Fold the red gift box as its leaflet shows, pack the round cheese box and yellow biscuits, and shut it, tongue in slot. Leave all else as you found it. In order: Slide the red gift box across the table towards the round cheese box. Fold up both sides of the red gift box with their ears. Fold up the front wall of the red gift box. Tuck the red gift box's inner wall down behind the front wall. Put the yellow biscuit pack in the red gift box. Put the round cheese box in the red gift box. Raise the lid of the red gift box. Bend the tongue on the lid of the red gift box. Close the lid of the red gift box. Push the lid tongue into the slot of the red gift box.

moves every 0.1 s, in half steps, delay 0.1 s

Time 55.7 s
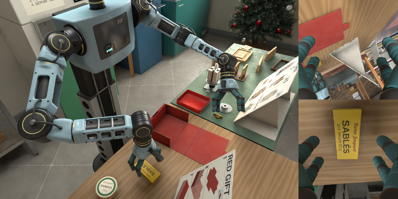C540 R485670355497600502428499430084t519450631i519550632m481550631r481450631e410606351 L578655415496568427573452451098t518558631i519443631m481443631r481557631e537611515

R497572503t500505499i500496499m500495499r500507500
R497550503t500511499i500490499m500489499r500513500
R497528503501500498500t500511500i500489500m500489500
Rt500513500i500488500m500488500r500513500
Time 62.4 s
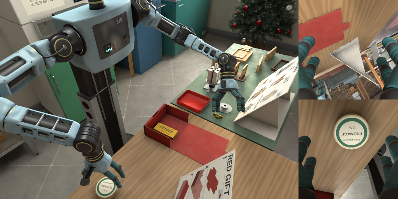C540 R446661339500600504403499525110t519437631i519563631m481563631r481437631e380576351 L578655415496568427573452451098t518558631i519443631m481443631r481557631e537611515

hold
hold
hold
R496532505
R495564509
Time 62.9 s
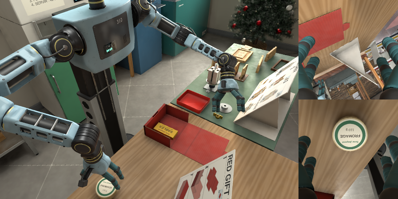C540 R445661339500600503403499526110t519437631i519563631m481563631r481437631e380575351 L578655415496568427573452451098t518558631i519443631m481443631r481557631e537611515

R492586510
R492586510
R493578508
R493568506t499506500i500494500m500494500r500506500
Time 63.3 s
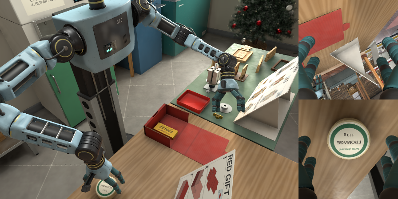C540 R444672339500600504403499526110t519437631i519563631m481563631r481437631e381582351 L578655415496568427573452451098t518558631i519443631m481443631r481557631e537611515

R497548503t499512500i500488500m500488500r500512500
R497528503t500512500i500488500r500512500
Rt500511500i500489500m500489500r500511500
Rt500511500i500489500m500489500r500511500
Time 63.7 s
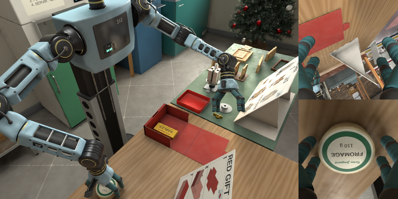C540 R444681340500600504403499526090t518447631i519554631m481554632r481446631e383588352 L578655415496568427573452451098t518558631i519443631m481443631r481557631e537611515

Rt500511500i500489500m500489500r500511500
Rt500498500i500489500m500489500r500511500
Rt500501500i500497500m500498500r500502500
Rt500507500i500490500m500491500r500509500
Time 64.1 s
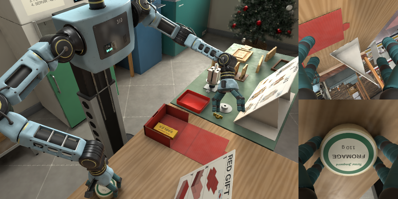C540 R443682340500600503403499526074t519455631i519545631m481545631r481456631e383588352 L578655415496568427573452451098t518558631i519443631m481443631r481557631e537611515

Rt500514499i500482499m500482499r500519499
Rt500514499i500479498m500480498r500521498
R499494502
R499484502i500479498m500480498
R499444502m500480499r500519499
R500402500
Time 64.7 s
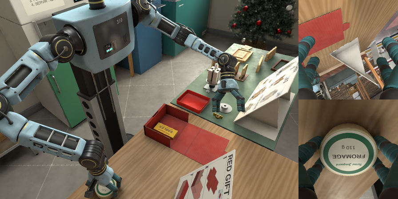C540 R443681340500600503403499526071t519457631i519544631m481544631r481457631e383588352 L578655414496568427573452451098t518558631i519443631m481443631r481557631e537611515

R499374502
R500374504
R503406510
R511444517500502500500
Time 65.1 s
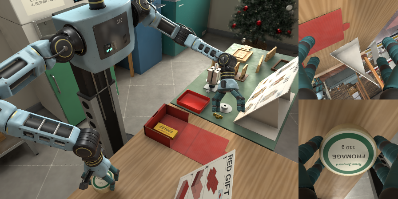C540 R443668340500600503403499526071t519457631i519544631m481544631r481457631e380576351 L578655414496568427573452451098t518558631i519443631m481443631r481557631e537611515

R523472528500504500500
R537486542500506500500
R553490562502506501500
R566492577500508500500
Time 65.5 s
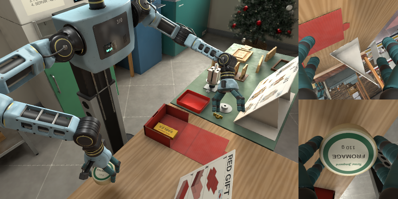C540 R446658342500600503404499527071t519457631i519544631m481543631r481457631e380575351 L578655415496568427573452451098t518558631i519443631m481443631r481557631e537611515

R583492595500512500500
R597494609500514500500e581624497
R611494623500516500500
R625494637500516500500
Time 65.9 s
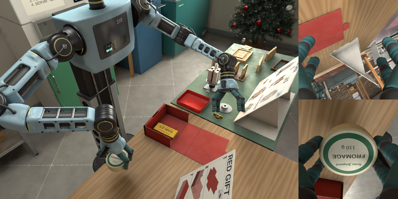C540 R456658355500600503405499532071t519457631i519544631m481543631r481457631e387590350 L578655414496568427573452451098t518558631i519443631m481443631r481557631e537611515

R636492652500518500500
R648492665498520499500
R661492681498520499500e714582568
R669494695499522497500e728538581
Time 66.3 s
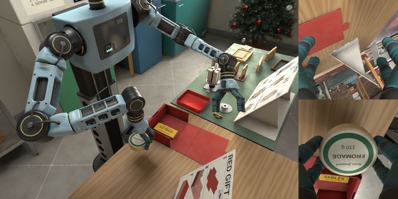C540 R479657379499600503409498542071t519457631i519544631m481543632r481457631e411611355 L578655414496568427573452451098t518558631i519443631m481443631r481557631e537611515

R675494701499522497500e732498593
R668496692499522497500e711480614
R621496642e647478596
R566494584
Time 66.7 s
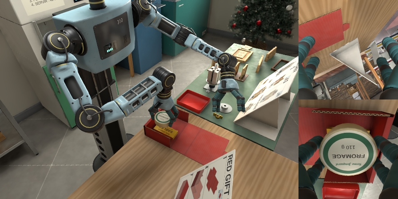C540 R506657410499600503415498553071t519457631i519544631m481543632r481457631e447616369 L579655415496568427573452451098t518558631i519443631m481443631r481557631e537611515

R523496535501504496500
hold
hold
hold
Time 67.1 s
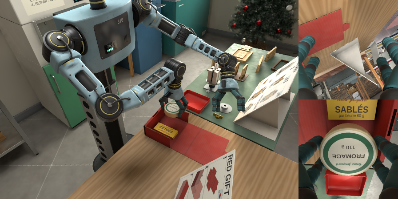C540 R514656420500600502418499557071t519457631i519544631m481543632r481457631e456614377 L578655415496568427573452451098t518558631i519443631m481443631r481557631e537611515

R501532503501500498500
R499564504
R499582504
R499580504
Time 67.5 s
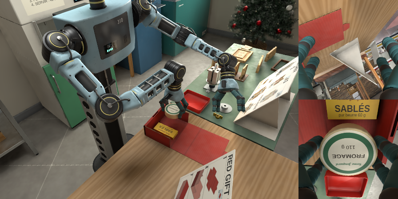C540 R515661421500600502418499557071t519457631i519544631m481543632r481457631e456615377 L579655415496568427573452451098t518558631i519443631m481443631r481557631e537611515

R500566504
R503552508501502498500
R505540508
R505534510
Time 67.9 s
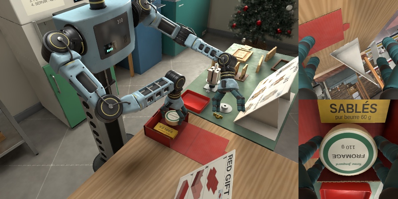C540 R515672422500600503418499557071t519457631i519544631m481543632r481457631e455618380 L579655415496568427573452451098t518558631i519443631m481443631r481557631e537611515

R503536508
R500540504t499509500i501484499m501485499r501515499 L496500500
R499532502t500503500i500495500m500495500r500505500 L494514500
Rt500499500i500501500m500501500r500499500 L493536497
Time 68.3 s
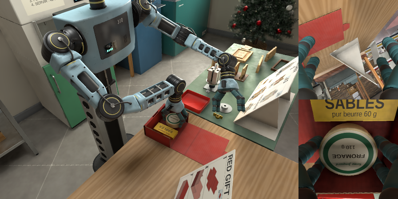C540 R516677423500600503418499557071t519457631i519544631m481543632r481457631e455619383 L579655415496568427573452451098t518558631i519443631m481443631r481557631e537611515

Rt500497500i500503500m500503500r500497500 L490574494
R498496499t500495500i500505500m500505500r500495500 L488602493
R496470499t499490500i500509500m500510500r500490500 L487588495
R496436499t499492500i500507500m500507500r500492500
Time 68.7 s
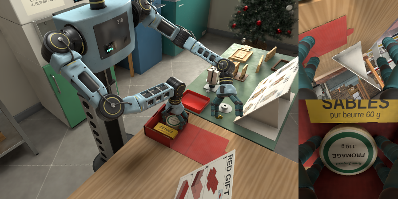C540 R516681423501600503418499557077t519454631i519547631m481546631r481454631e455619383 L578664414495568427573452451098t518558631i519443631m481443631r481557631e535614512

R497396497t499496500r500495500 L496522500
R495372496i500501500
R491384495499496502500
R487410495501490503500t500499500i500502500m500502500r500498500
